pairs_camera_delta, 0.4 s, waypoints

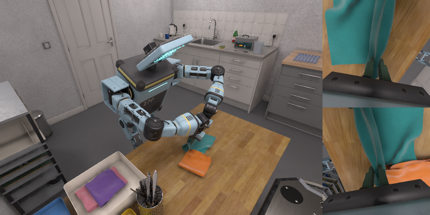R 193 226 1165, -21 72 66, 80 52 -31, 13. L 272 158 1272, -20 72 67, -80 -52 31, 14. Base. Camera 1651, -4 -84 -54

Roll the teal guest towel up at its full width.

R: position x=+6 y=+3 z=-3 rotation rx=+3.2 ry=-2.2 rz=+3.6 grip=-3 | L: position x=+6 y=+3 z=-4 rotation rx=+3.0 ry=-2.7 rz=+3.9 grip=-4 | base forward=+0 left=+0 turn_left=+0.0
